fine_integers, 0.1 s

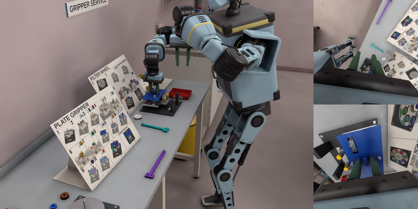R 437 -109 93, -6 -11 -99, 89 -45 0, 26. L 351 270 392, 0 1 -100, 97 -24 -1, 32. Base. Camera 616 1539 828, -10 -89 -44, -99 12 -1
43662,-10883,9345,26164,16110,-1645,2640,35052,27006,39167,-24711,-19274,-14,3234,0,0,0

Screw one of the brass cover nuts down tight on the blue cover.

43675,-10875,11081,26163,16108,-1646,2640,35042,27011,39206,-24713,-19275,-19,3234,-13,10,0
